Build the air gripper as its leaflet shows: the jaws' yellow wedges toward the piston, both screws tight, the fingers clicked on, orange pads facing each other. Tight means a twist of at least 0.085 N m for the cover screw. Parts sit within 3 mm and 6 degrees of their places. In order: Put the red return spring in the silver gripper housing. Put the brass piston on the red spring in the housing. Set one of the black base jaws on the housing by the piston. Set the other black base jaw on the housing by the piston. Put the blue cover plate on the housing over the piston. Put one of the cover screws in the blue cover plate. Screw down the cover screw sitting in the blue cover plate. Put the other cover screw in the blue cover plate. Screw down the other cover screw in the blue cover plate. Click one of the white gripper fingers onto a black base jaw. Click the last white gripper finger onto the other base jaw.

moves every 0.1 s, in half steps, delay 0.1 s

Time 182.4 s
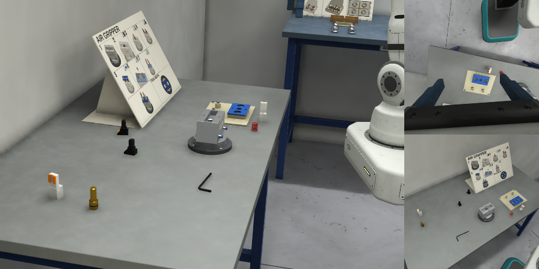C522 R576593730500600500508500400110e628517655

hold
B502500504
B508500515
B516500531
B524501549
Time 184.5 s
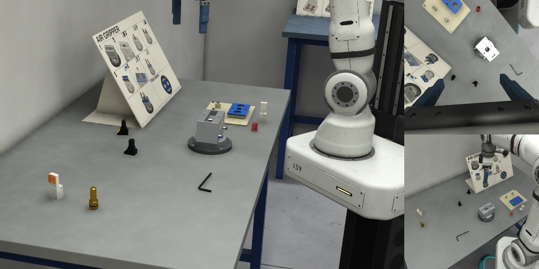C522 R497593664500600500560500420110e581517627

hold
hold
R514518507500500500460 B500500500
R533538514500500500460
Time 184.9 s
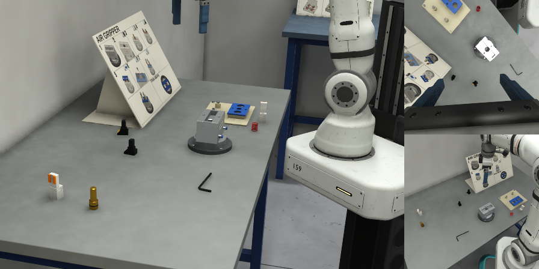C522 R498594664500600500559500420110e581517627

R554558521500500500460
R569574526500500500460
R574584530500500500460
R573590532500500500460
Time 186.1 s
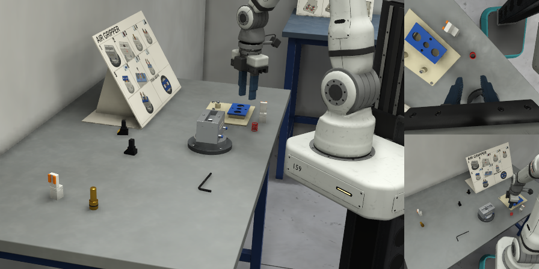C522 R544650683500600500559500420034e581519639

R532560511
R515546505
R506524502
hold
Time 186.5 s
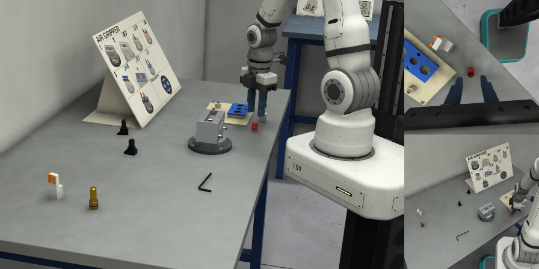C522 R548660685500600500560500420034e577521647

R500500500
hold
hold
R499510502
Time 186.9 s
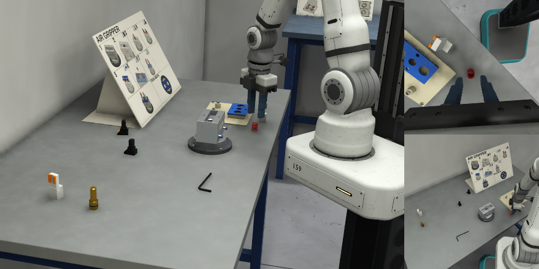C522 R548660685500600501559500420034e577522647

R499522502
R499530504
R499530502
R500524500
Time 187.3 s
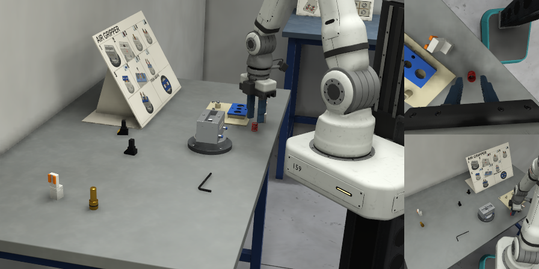C522 R548666686500600501559500420034e573524652

R500516500
R500508500
hold
hold
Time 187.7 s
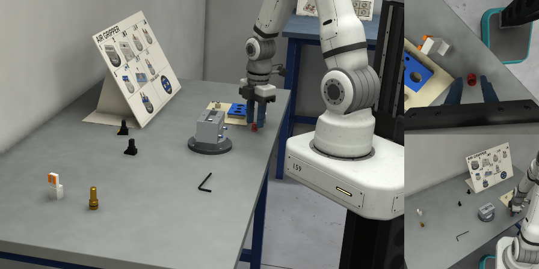C522 R548668686500600501559500420034e572525654

R500500500500500500474
hold
hold
hold
hold
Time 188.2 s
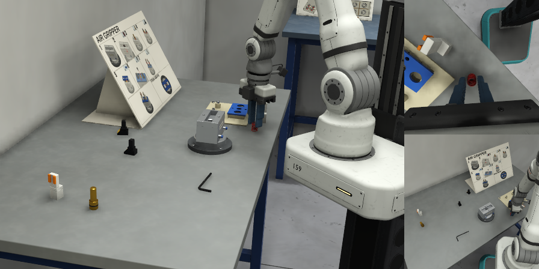C522 R548668686500600501559500420018e572525654

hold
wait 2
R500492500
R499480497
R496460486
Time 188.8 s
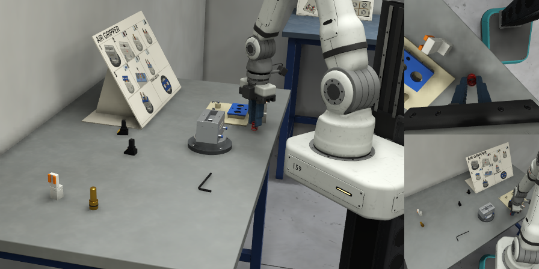C522 R548666686500600501559500420017e573524652

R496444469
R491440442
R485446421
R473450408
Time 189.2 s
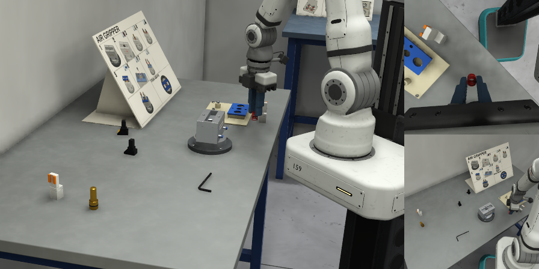C522 R546654674501600501559501420018e582518636

R460450408497500501500
R441448422
R423448441
R411452463
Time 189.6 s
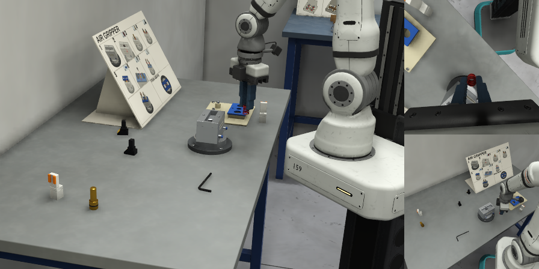C522 R534643657500600501560501420017e589516625

R410458479
R420466487
R433476491
R455492495
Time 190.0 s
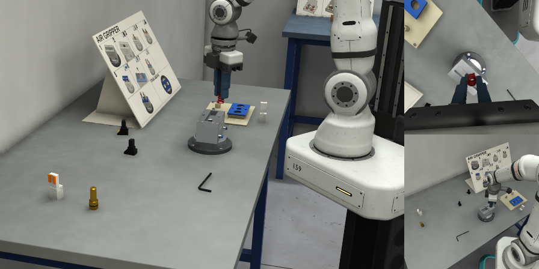C522 R517635654500600500559500420017e583517626

R475504498
R490506499
hold
R500500500
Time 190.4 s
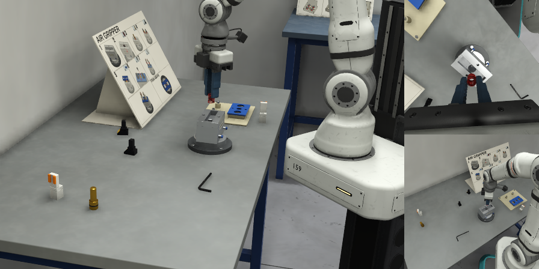C522 R514636653500600500559500420017e580517627

hold
R500502500
R502510501
R504522501
R504530501
R504530499
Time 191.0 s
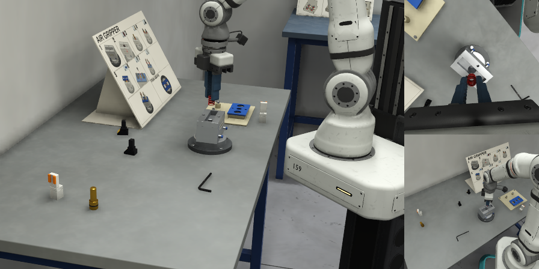C522 R514639653500600500559500420017e577518628

R503524499
R501518498
R500510500
hold
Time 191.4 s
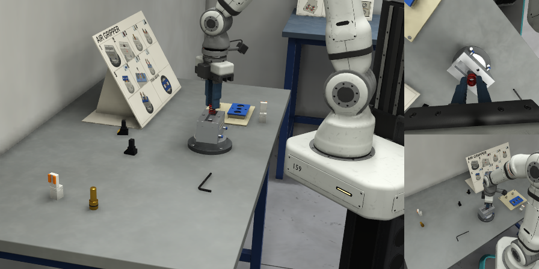C522 R515644653500600500559500420017e575519629

R500500500
hold
hold
R498502499
R497504501
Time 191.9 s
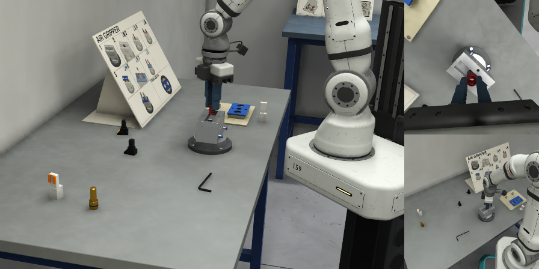C522 R515644653500600500559500420017e574519629

R497506501
R499508502
R502510501
R503512499
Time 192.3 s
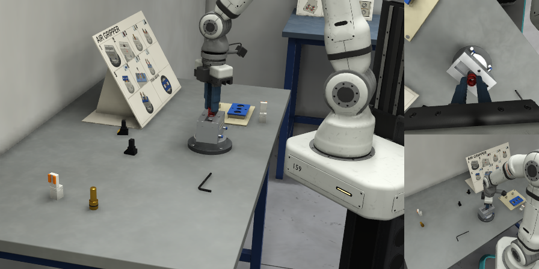C522 R514646653500600500559500420017e573519630

R500510500
R498510499
R500510500
R500510500500500500515
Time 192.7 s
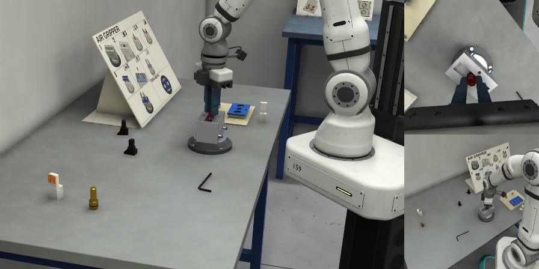C522 R514649653500600500559500420017e571520630

R500506500500500500509
hold
hold
hold
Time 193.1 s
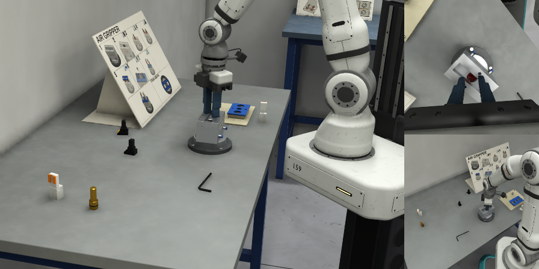C522 R514649653500600500560500420026e570520631

hold
R500498500
R500490500
R497480497500500500506
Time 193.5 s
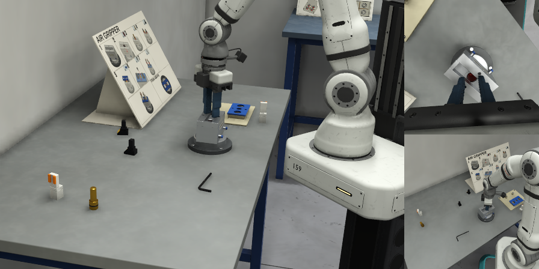C522 R514649653500600500560500420026e571520630

R486468480
R470462458
R451470430
R434486409
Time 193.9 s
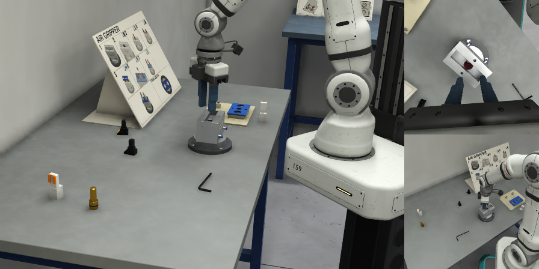C522 R508642644500600501559500420032e573519626

R427500400
R428506398
R428506396
R428506396
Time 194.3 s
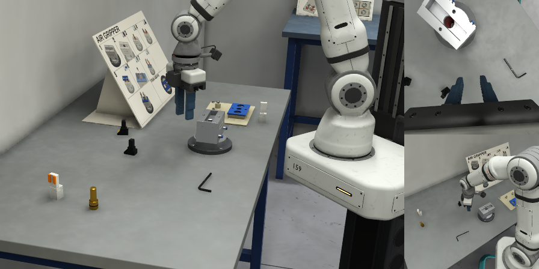C522 R493642622500600501559500420032e562522620

R426508396
R426508398
R427508400
R428508403
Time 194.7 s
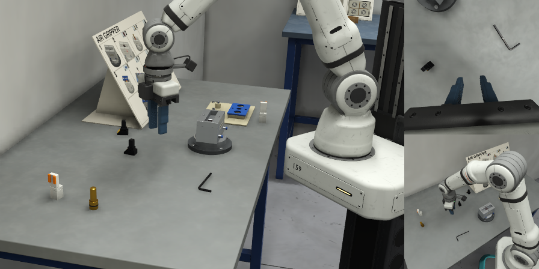C522 R477643600500600501559500420032e550528612

R426508402
R424508401
R424510401
R426510404
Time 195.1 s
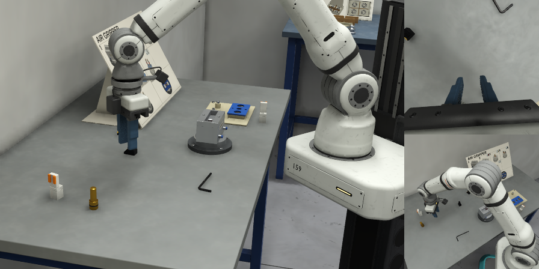C522 R461645579501600501559500420032e537538601

R435510414
R447512428
R463514449
R476516466
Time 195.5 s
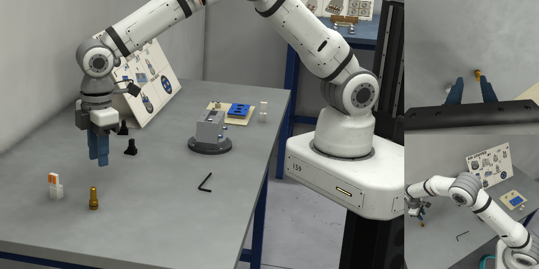C522 R449648563501600501560500420032e528549593

R488512485
R497504497
hold
hold
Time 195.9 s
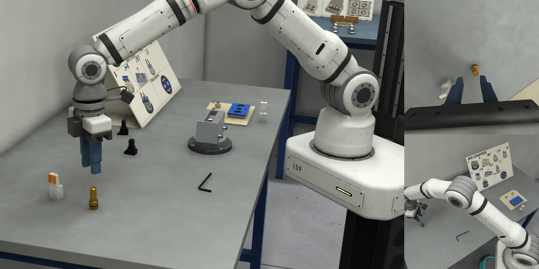C522 R448649561500600500560500420032e526551591

R501512496
R503526492
R505538491
R507542492
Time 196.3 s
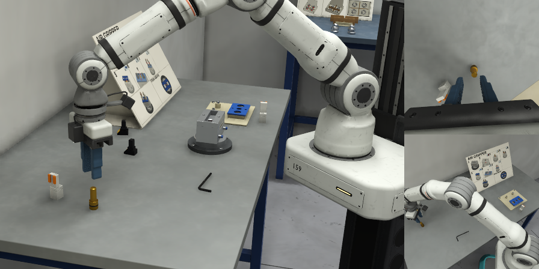C522 R448654560500600500559500420032e525553590

R506540494
R501532496
R499522497
R500514500
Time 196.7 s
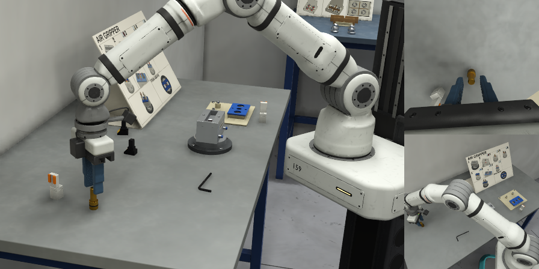C522 R449661559500600500559500420032e523556589

R500508500
hold
hold
R502498501500500500468
hold
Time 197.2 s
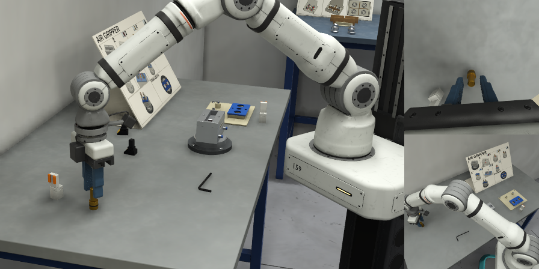C522 R449663559500600500559500420032e523556589

hold
hold
hold
hold
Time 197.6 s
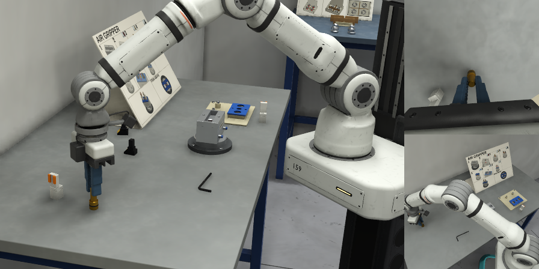C522 R449663559500600500559500420013e523556589

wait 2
R500492500
R501484503
R511466517
R525452536
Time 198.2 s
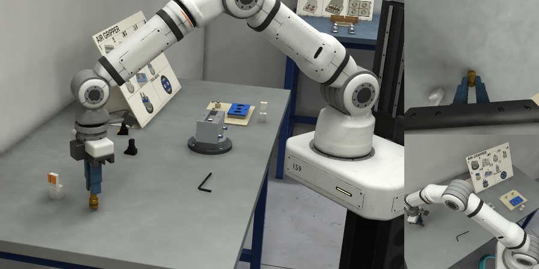C522 R449660559500600500560500420013e525554590

R544450562
R559462584
R564470595
R564472597
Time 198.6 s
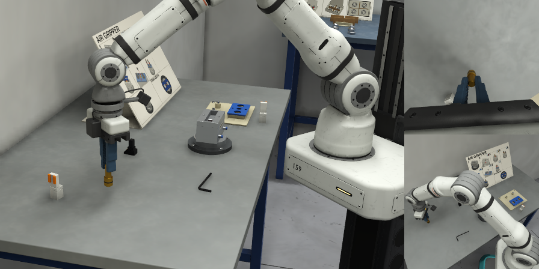C522 R460651574500600500560500420013e535540600

R565472597
R567474598
R569474599
R569474599
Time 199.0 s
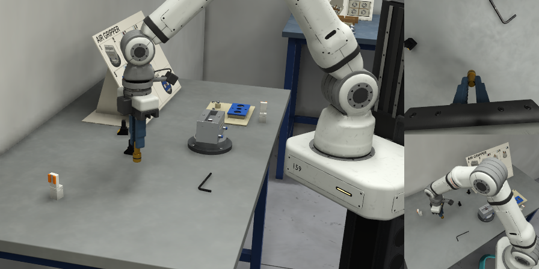C522 R474646595500600500560500420013e548529611

R568476596
R567476593
R566474595
R565472597
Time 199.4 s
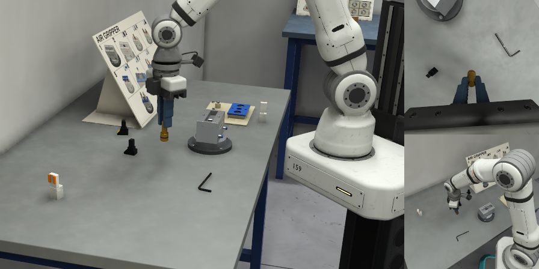C522 R488640616500600500560500420013e562522619

R567472598
R568474596
R566476595
R562482594
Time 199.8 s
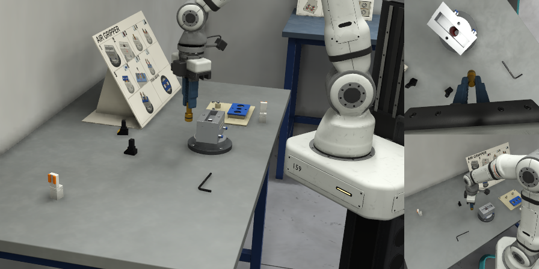C522 R503635637500600500559500420013e576518624

R554494582
R543504564
R525518538
R509528518
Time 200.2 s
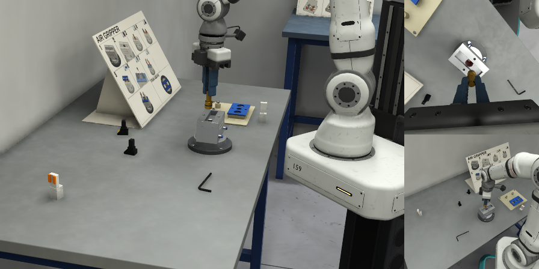C522 R514634652500600500559500420013e581517626

R500526506
R499514502
R503508499
hold
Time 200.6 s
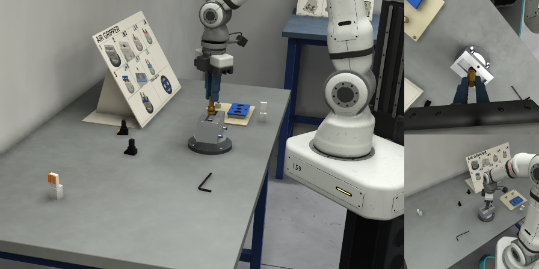C522 R515639654500600500560500420013e578518627

hold
hold
R500500500
hold
R500502500
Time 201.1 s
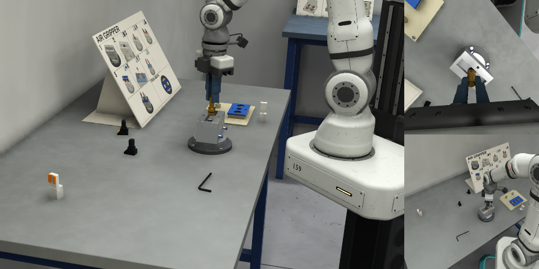C522 R515639653500600500560500420013e578518627

R500506500
R500510500
R500510500
R501510498
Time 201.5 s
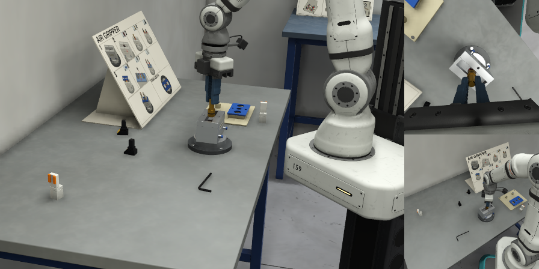C522 R514641653500600500560500420013e576518628

R501510498
R500510500
R500510500
R500510500
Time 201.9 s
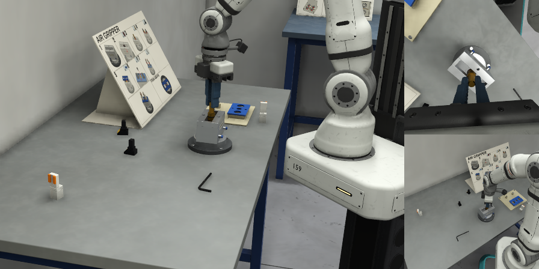C522 R515643653500600500560500420013e575519629

R500510500
R500510500
R500510500
R500510500
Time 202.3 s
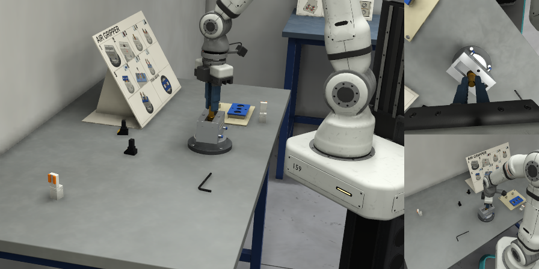C522 R515646653500600500560500420013e573519629

R500510500
R500510500
R500510500
R500510500500500500515
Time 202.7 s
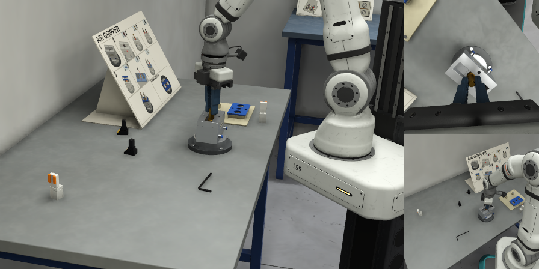C522 R514648653500600500560500420013e571520630

R500506500500500500509
R500500500
hold
hold
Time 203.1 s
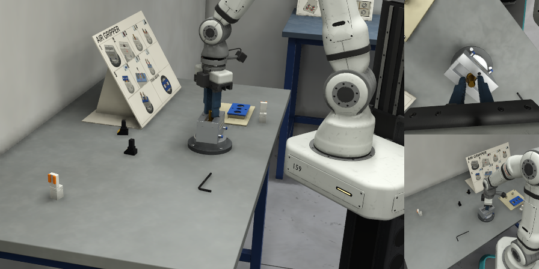C522 R514649653500600500560500420022e570520630

hold
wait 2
R500482500
R496464499500500500510
R477458492500506500500
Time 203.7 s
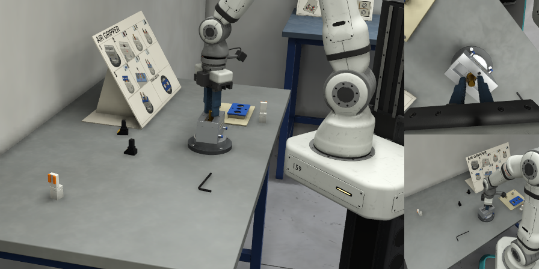C522 R514647653500600500560500420022e573519629

R450466485500514500500
R419488476500532500500
R400510471500552500500
R392520469500566500500
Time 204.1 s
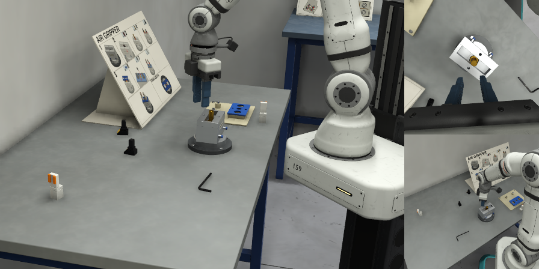C522 R502641649500600501544500410032e565521629

R392522469500572500500
R393522467499574502500
R395522467499572502500
R405522469499560502500
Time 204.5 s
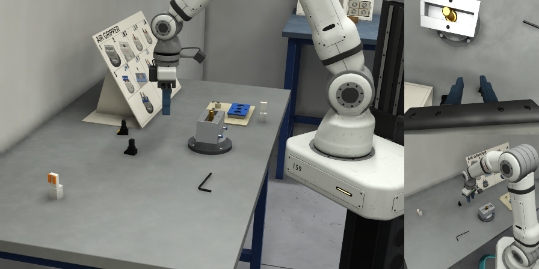C522 R478646642501600501492501400032e546530628

R419522471499546502500
R440522479499532502500
R460520488499518502500
R482512496
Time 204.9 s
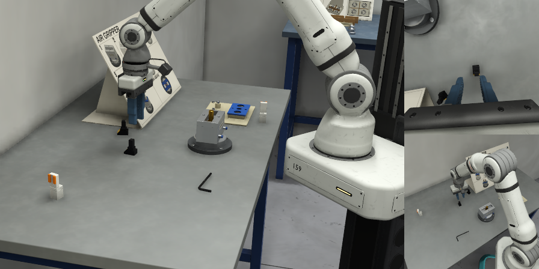C522 R462651637501600500462501408032e536537627

R496504499500502500500
hold
hold
R501512498499496502500
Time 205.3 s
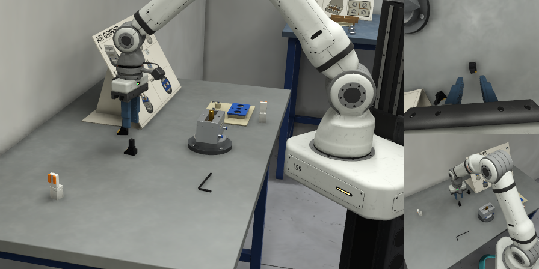C522 R461652636501600500460501408032e535538627

R503526497499494502500
R504540495500492500500
R506546496500490500500
R503544499
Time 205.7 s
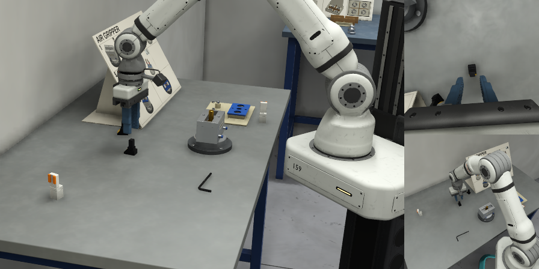C522 R462659636500600500465500406032e532541627

R500534500
R500524500
R501516498
R501508498
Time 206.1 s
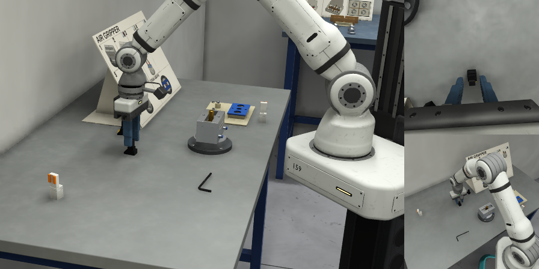C522 R462666635500600500466500406032e529543627

hold
hold
R500500500500500500468
hold
hold
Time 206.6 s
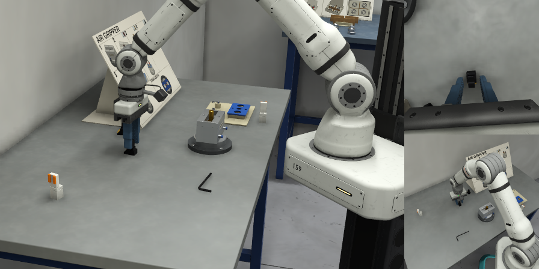C522 R462666635500600500466500406029e529543627

hold
hold
hold
hold
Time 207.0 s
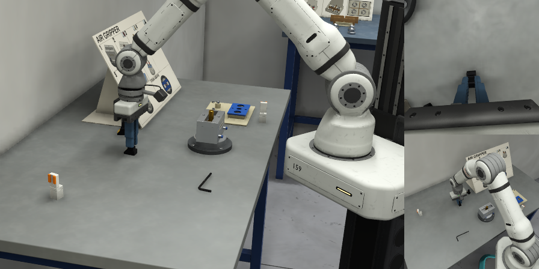C522 R462666635500600500466500406011e529543627

hold
R500492500
R503480499
R517460493500506500500
R539444486500516500500
R566440475500540500500
